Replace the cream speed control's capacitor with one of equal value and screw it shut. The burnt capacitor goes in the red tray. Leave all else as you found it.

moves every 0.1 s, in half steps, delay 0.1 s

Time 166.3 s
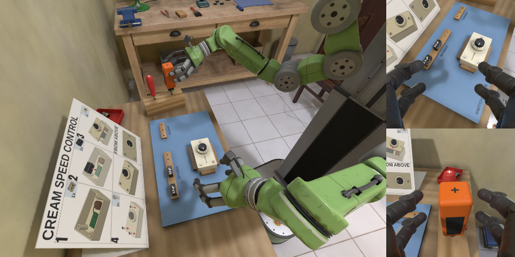C550 R474613429414541471468498595074t519455646i518545647m482545646r482455646e593611412 L511616308456571555578500563074t518545646i518455646m482455646r482545646e608592302

R563470519
R566468522
R570466524
R571466523
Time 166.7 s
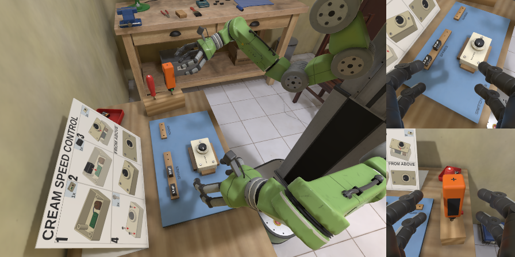C550 R488607433413541472468498595074t519455646i518545647m482546646r482455646e599610409 L511616308456571555578500563074t518545646i518455646m482455646r482545646e608591302

R571464523
R558472518
R530486509
hold
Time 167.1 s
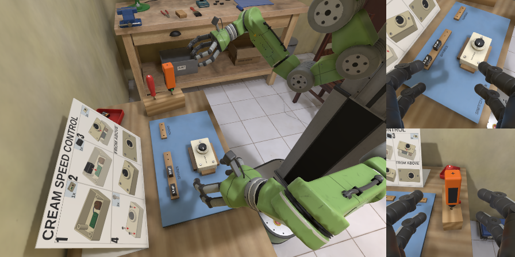C550 R500601437413541472468498595074t519455646i518545647m482546646r482455646e604607405 L511616308456571555578500563074t518545646i518455646m482455646r482545646e608591302

hold
hold
hold
hold
hold
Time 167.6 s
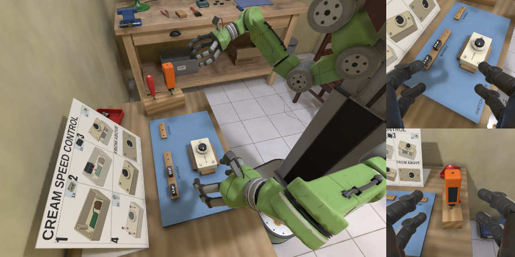C550 R501601438414541471468498595074t519455646i518545647m482546646r482455646e604607405 L511616308456571555578500563074t518545646i518455646m482455646r482545646e608591302

hold
R501500502
hold
hold
R503498500
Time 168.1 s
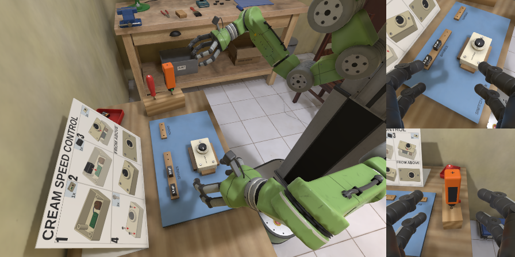C550 R500601438414541471468498595074t519455646i518545647m482546646r482455646e603607406 L511616308456571555578500563074t518545646i518455646m482455646r482545646e608591302

hold
hold
hold
hold
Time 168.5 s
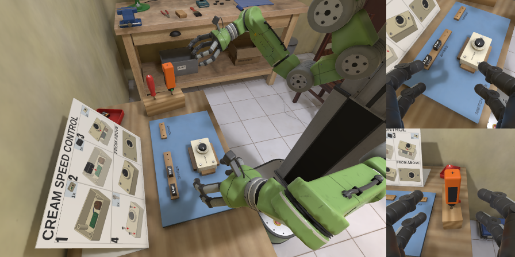C550 R501601438414541471468498595074t519455646i518545647m482546646r482455646e603607406 L511616308456571555578500563074t518545646i518455646m482455646r482545646e608591302

hold
hold
hold
hold
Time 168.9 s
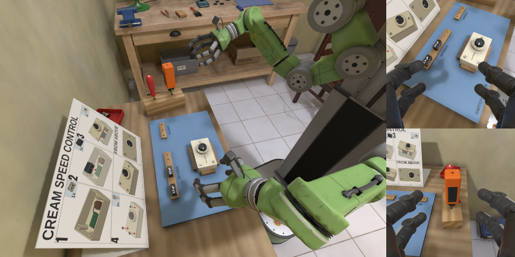C550 R501601438414541471468498595074t519455646i518545647m482546646r482455646e603607406 L511616308456571555578500563074t518545646i518455646m482455646r482545646e608591302

done
